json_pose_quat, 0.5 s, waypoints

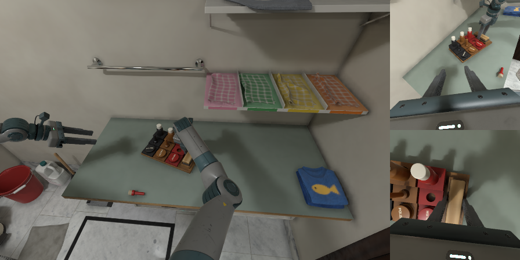R 751 -47 44, 21 -2 -98, -8 -100 0, 49. L 561 380 220, 63 -44 -65, -57 -82 0, 60. Base. Camera 194 -301 834, 66 26 -71, 35 -94 -3
{"right": {"position": [0.751, -0.047, 0.044], "rotation": [0.005, 0.994, -0.040, 0.106], "gripper": 0.049}, "left": {"position": [0.561, 0.380, 0.220], "rotation": [0.125, 0.865, -0.272, 0.402], "gripper": 0.060}, "base": [0.000, 0.000, 0.000]}

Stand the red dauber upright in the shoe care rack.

{"right": {"position": [0.737, -0.039, 0.083], "rotation": [-0.005, 0.994, 0.001, 0.112]}, "left": {"rotation": [0.129, 0.865, -0.271, 0.403]}, "base": [0.001, 0.000, 0.001]}
